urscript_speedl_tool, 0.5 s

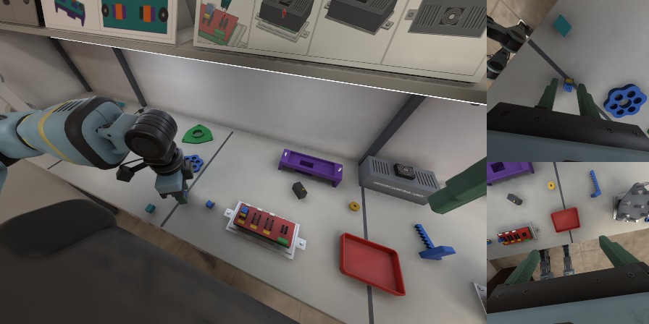R 277 163 63, 0 100 0, 92 0 -39, 110. L -168 398 235, -1 100 -1, -19 0 98, 36. Base. Head 23 49. Camera 421, 0 75 66, 100 0 0

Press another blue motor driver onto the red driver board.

speedl(in_tool([0.000, 0.000, 0.000, 0.00, 0.00, 0.00]), a=5) # right
rq_move(0) # right
speedl(in_tool([0.002, 0.001, 0.001, 0.00, -0.01, 0.00]), a=5) # left
rq_move(239) # left
set_base([0.000, 0.000, 0.000])
set_head([0.00, 0.00])
